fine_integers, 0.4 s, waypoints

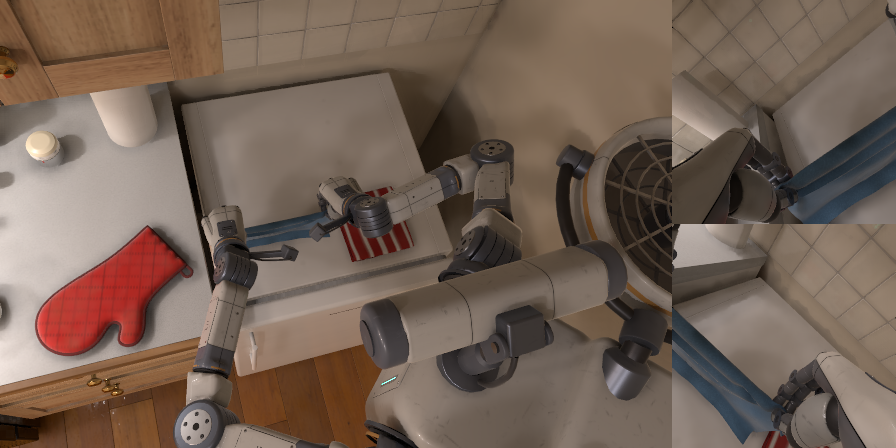R 341 -257 112, 1 1 -100, 81 -59 0, 0, tips 16 43 122, 21 57 125, 4 55 124, -12 53 122, -28 54 109. L 489 -109 113, 13 -13 -98, -67 72 -19, 0, tips 14 -39 125, 21 -51 126, 4 -51 125, -13 -47 121, -28 -49 109. Camera 228 232 1252, 7 -38 -92, -86 -48 14
34114,-25680,11180,-28021,-14173,-135,0,1633,4267,12238,2075,5707,12506,380,5494,12418,-1209,5262,12156,-2763,5439,10913,48853,-10899,11285,-11267,28421,-2664,0,1445,-3926,12486,2120,-5127,12583,410,-5115,12496,-1263,-4726,12124,-2795,-4906,10928

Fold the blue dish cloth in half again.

38694,-30151,13451,-28015,-14171,-122,56,1631,5067,11934,2001,4880,12218,373,5258,12351,-1209,5178,12154,-2759,5356,10912,53436,-15412,13556,-11134,28109,-3503,0,1612,-5613,11818,2024,-4033,12146,438,-4786,12330,-1261,-4709,12115,-2786,-4903,10928
